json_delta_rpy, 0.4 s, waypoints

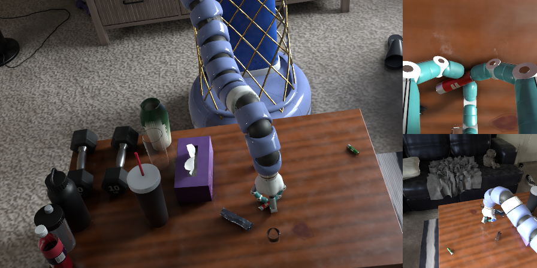R 834 24 0, 0 0 -100, 42 91 0, 13, tips 0 -17 133, 9 5 132, -14 8 133. Camera 1875 -18 1404, -70 -9 -71, 2 99 -15

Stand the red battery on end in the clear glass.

{"arm": {"position": {"x": 0.0, "y": -0.1, "z": -0.5}, "grip": 0.00, "thumb": {"thumb_x": 0.0, "thumb_y": 8.0, "thumb_z": -5.0}, "index": {"index_x": -9.0, "index_y": -5.0, "index_z": -7.0}, "middle": {"middle_x": 10.0, "middle_y": -6.0, "middle_z": -7.0}}}
